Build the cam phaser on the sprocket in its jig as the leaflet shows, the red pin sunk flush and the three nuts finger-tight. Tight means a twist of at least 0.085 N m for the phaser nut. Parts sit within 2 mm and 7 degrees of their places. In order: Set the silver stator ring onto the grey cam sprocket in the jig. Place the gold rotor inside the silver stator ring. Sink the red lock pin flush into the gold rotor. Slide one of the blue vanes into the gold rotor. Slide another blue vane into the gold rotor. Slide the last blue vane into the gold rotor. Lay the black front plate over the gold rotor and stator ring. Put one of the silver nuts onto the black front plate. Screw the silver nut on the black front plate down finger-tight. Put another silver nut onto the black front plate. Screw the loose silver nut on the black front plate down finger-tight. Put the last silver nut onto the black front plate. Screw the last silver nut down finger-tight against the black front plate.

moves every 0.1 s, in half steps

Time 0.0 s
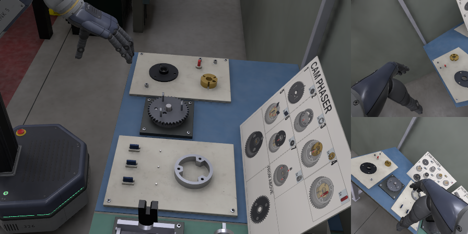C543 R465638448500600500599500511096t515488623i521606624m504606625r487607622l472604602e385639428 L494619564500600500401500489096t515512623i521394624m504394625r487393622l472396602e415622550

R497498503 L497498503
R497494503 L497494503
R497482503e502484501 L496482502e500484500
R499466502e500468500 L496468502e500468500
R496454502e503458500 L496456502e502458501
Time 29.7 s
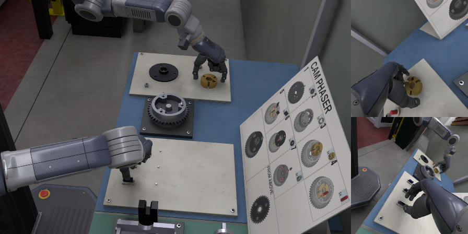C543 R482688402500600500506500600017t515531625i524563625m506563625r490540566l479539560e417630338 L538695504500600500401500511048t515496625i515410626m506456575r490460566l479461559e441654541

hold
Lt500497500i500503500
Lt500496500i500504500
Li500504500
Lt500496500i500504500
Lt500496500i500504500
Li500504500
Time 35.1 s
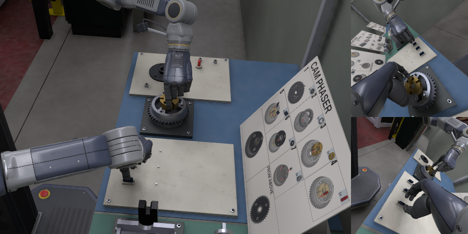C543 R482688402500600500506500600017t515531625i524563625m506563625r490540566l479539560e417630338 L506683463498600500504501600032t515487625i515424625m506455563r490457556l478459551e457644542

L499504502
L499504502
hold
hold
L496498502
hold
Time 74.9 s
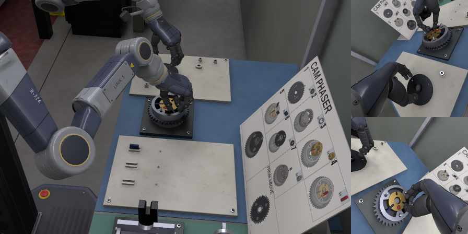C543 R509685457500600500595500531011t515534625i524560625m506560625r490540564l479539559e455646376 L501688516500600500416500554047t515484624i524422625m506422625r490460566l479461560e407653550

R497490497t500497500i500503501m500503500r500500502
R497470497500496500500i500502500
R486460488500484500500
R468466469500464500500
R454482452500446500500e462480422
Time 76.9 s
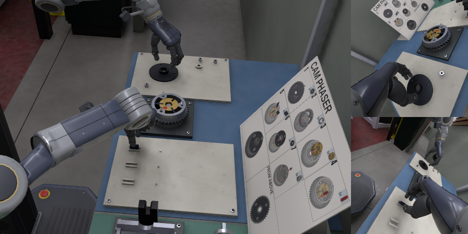C543 R483689429500600500506500600017t515531625i524562626m506563625r490540566l479539560e436631344 L501688516500600500416500554047t515484624i524422625m506422625r490460566l479461560e407653550

R499520502
R497522500
R497520500
R497516500
R497512500
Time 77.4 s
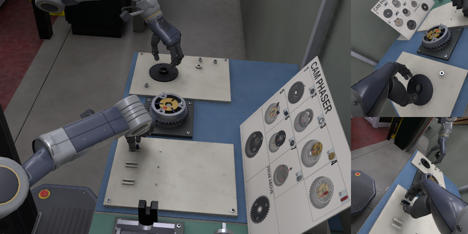C543 R483695429500600500506500600017t515531625i524562626m506563625r490540566l479539560e435633345 L501688516500600500416500554047t515484624i524422625m506422625r490460566l479461560e407653550

R497506500
hold
hold
Rt500507500i500494500m500495500
hold
Rt500507500i500494500m500494500
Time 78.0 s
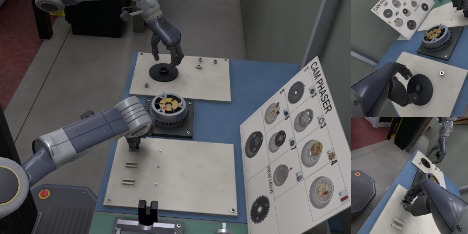C543 R483695430500600500506500600006t515536625i524557626m506558626r490540566l479539560e435634345 L501688516500600500416500554047t515484624i524422625m506422625r490460566l479461560e407653550

Rt500506500i500494500m500494500
Rt500506500i500494500m500494500
Rt500501499i500498499m500497499
Rt500509497i499496498
Rt501515494i498495497m499496497r500500497l500501498
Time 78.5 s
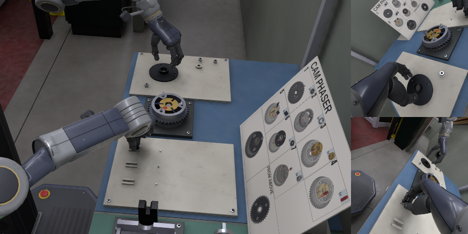C543 R483695429500600500506500600001t515538625i524554626m507555626r490540566l479539559e435634345 L501688516500600500416500554047t515484624i524422625m506422625r490460566l479461560e407653550

Rt502519493i498493497m499494496l501500497
R497500500t502517494i498492497m499493496r500500497l501500497
Rr500500497l501501497
Rr500500497l501500498
Rr500500497l500500498
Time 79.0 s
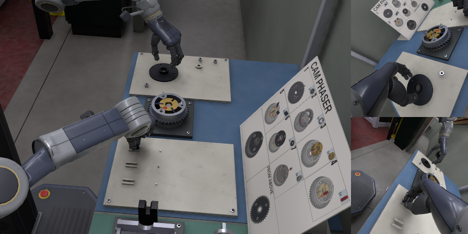C543 R483695429500600500506500600000t515540625i524555626m506555625r491540561l479540555e435634345 L501688516500600500416500554047t515484624i524422625m506422625r490460566l479461560e407653550

Rr500500497l500500498
hold
R497492500r499501498l500501498
R497480500e508488494
R500468500498498499500e512482492
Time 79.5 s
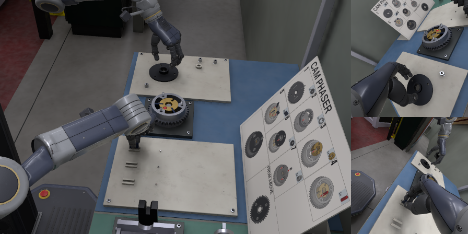C543 R483692429500600500506500600000t515540625i524555626m506555625r490541558l479540552e435633345 L501688516500600500416500554047t515484624i524422625m506422625r490460566l479461560e407654550

R500460503500494500500i498491497r500501499l500501499e517480493
R503452508500488500500
R510446516500478500500
R517448529500468500500m500493497r500501499l500501499
R528452543500458500500
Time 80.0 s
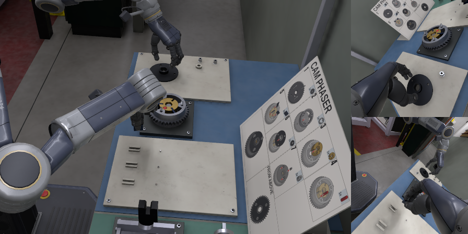C543 R486679434500600500485500599000t515540625i524554626m506555625r490542557l478542551e446627346 L501688516500600500416500554047t515484624i524422625m506422625r490460566l479461560e407654550

R538462557500450500500
R544482568500448500500e603474583
R544496571500448500500
R541500568500450500500
R537500561501456498500
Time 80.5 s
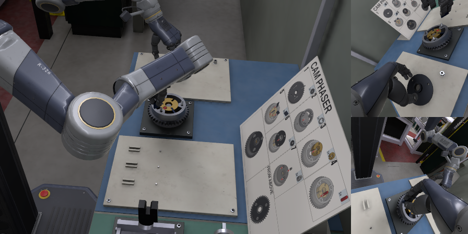C543 R498676453499600500440500580000t515540625i524554626m506555625r490542556l478542551e471621370 L501688516500600500416500554047t515484624i524422625m506422625r490460566l479461560e407654550

R533500556501462498500
R532500549498468499500
R530500545498474499500
R525502541501480498500e521480577
R521508534501488498500
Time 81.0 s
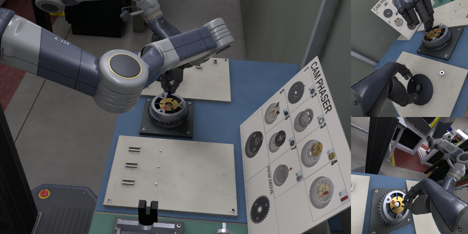C543 R507676467500600500421500561000t515540625i524554626m506555625r490542556l478542551e480616395 L501688516500600500416500554047t515484624i524422625m506422625r490460566l479461560e407654550

R514516520500494497500
R505520510
R502522501500500500500
R500520497
R498514499
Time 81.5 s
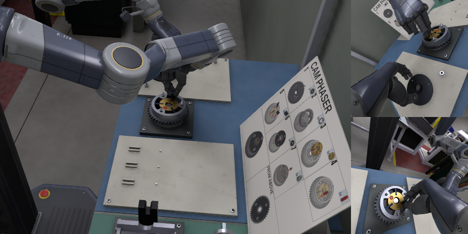C543 R509682469500600500420500560000t515540625i524554626m506555625r490542556l478542551e480617403 L501688516500600500416500554047t515484624i524422625m506422625r490460566l479461560e407654550

hold
hold
hold
R497498497
R496498499495502493500
R493500499488504484500
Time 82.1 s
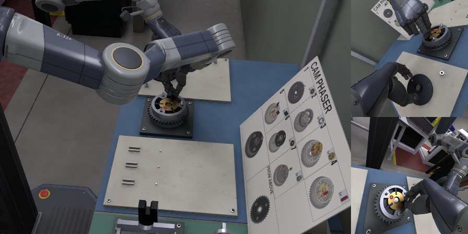C543 R509682469502600498420502561000t515540625i524554626m506555625r490542556l478542551e480617402 L501688516500600500416500554047t515484624i524422625m506422625r490460566l479461560e407654550

R491500498489504482500
R494500498495502490500
hold
R498502499
R497504500500500500500
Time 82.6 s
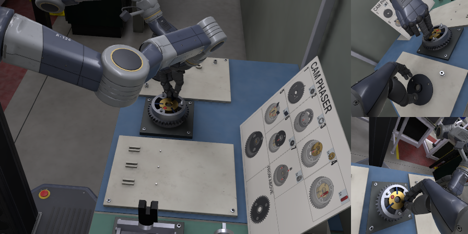C543 R508683469510599493422512562000t515540625i524554626m506555625r490542556l478542551e480616400 L501688516500600500416500554047t515484624i524422625m506422625r490460566l479461560e407654550

R499502502
R499500502t503515494i498491496r500501499
R496500502
R496500502
R494500500502500501500
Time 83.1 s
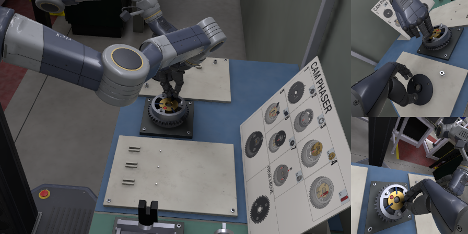C543 R508684470510599493422512562000t515539624i524554625m506555625r490543555l478542551e480617401 L501688516500600500416500554047t515484624i524422625m506422625r490460566l479461560e407654550

R498500496506500508500
R502502491512500516500
R504502490514500515500
hold
hold
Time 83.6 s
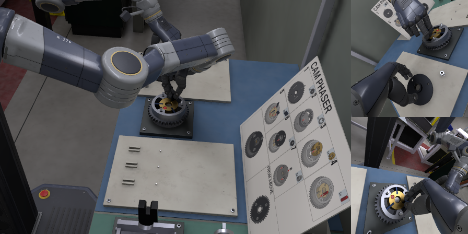C543 R509684469500600501422500562000t515539624i524554625m506555625r490543555l478542551e480619402 L501688516500600500416500554047t515484624i524422625m506422625r490460566l479461560e407654550

hold
hold
hold
R497498497
hold
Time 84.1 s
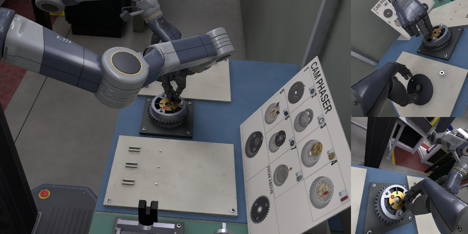C543 R509684469501600500422500562000t515539624i524554625m506555625r490543555l478542551e480619402 L501688516500600500416500554047t515484624i524422625m506422625r490460566l479461560e407654550

hold
R497500497
R497502497
R497502497
hold
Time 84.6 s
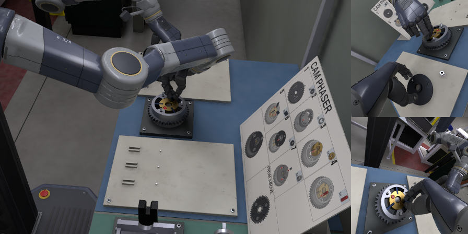C543 R509685469501600500422500562000t515539624i524554625m506555625r490543555l478542551e479619402 L501688516500600500416500554047t515484624i524422625m506422625r490460566l479461560e407654550

hold
Rt503512496i498494497m499494497
Rt501504499i499498499m500498499
Rt500499500i500501500m500501500
Rt500498500i500502500m500502500
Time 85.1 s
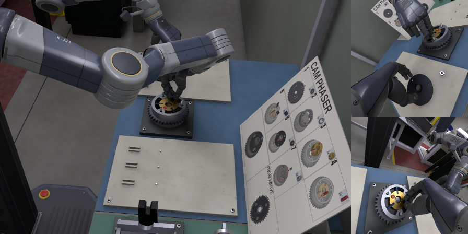C543 R509685469501600500422500562003t515538625i524555625m506556626r490543555l478542551e479619402 L501688516500600500416500554047t515484624i524422625m506422625r490460566l479461560e407654550

Rt500497500i500503500m500503500
Rt500497500i500504500m500504500
Rm500503500r500500501
Rm500501500r500499502l500500503
Rr500498506l501498505
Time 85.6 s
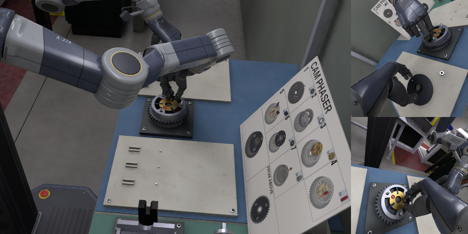C543 R508685469501600500422500562010t515535625i524559625m506560625r490542557l478542552e479619402 L501688516500600500416500554047t515484624i524422625m506422625r490460566l479461560e407654550

Rr500499504l501497506
Ri499500500r500499506l500499503
Rr500499505l500500502
Rl500500502
R497496497
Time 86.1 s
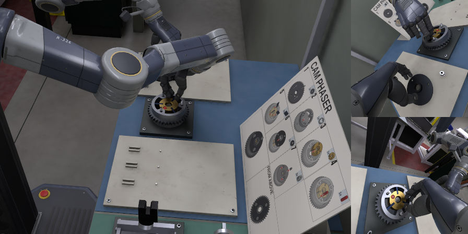C543 R508685469501600500422500562010t515535625i523559625m506560625r490540565l478540558e479619402 L501688516500600500416500554047t515484624i524422625m506422625r490460566l479461560e407654550

R497480497r500500501e507486498
R495462493500502500500l500500501
R488458471500506500500
R482466444500510500500
R475480419500516500500l501499501e479504402
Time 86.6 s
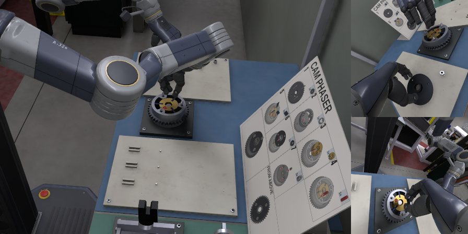C543 R506676461501600500425501567010t515535625i523559625m506560625r490540566l478540559e479617391 L501688516500600500416500554047t515484624i524422625m506422625r490460566l479461560e407654550

R468490403500520503500e464508389
R465492397500524503500e450516390
R465494397500526500500e439514393
R463496396500526500500e431510400
R465496395499526502500e425508410
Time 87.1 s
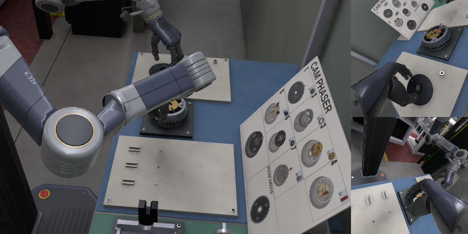C543 R497675432501600500444500583010t515535625i523559625m506560625r490540566l479539560e465620360 L501688516500600500416500554047t515484624i524422625m506422625r490460566l479461560e407654550

R468494397499526502500e420506422
R468494400500526500500e416504432
R470496407502522501500e418502444
R470496415500520503500e426500457
R475496425499516502500e437498466
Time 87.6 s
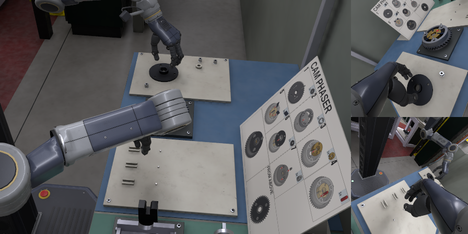C543 R490673406500600501463499593010t515535625i523559625m506560625r490540566l479539560e441621341 L501688516500600500416500554047t515484624i524422625m506422625r490460566l479461560e407653550

R479496433499512502500e446496474
R481496446499510502500
R484496454498508499500
R486498464500506500500
R490498472500504500500
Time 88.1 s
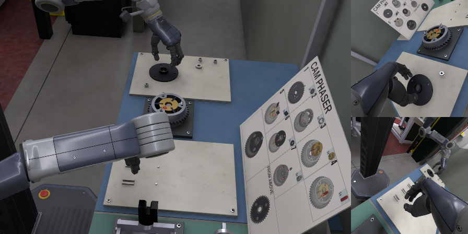C543 R486673392500600501471499596010t515535625i523559625m506560625r490540566l479539560e429621336 L501688516500600500416500554047t515484624i524422625m506422625r490460566l479461560e407654550

R495498485
hold
hold
hold
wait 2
R497500503
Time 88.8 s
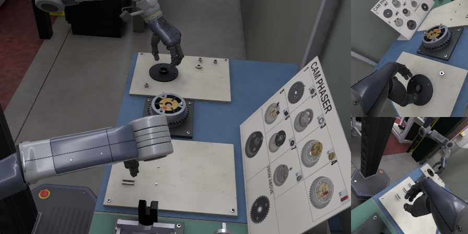C543 R486673391501600500471500596010t515535625i523559625m506560625r490540566l479539560e428621335 L501688516500600500416500554047t515484624i524422625m506422625r490460566l479461560e407654550

hold
hold
hold
L497512500
L497526500
L497530500
